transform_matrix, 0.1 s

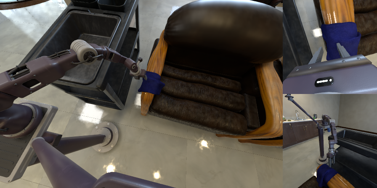R 573 -371 664, 25 -22 -94, -4 -97 22, 55. Camera 165 -449 1360, 35 7 -93, 21 -98 0
matrix: 0.966 -0.044 0.253 0.573 0.014 -0.974 -0.225 -0.371 0.257 0.221 -0.941 0.664; gripper: 0.055

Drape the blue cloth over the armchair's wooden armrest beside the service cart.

matrix: 0.966 -0.045 0.254 0.570 0.014 -0.974 -0.225 -0.370 0.258 0.221 -0.941 0.674
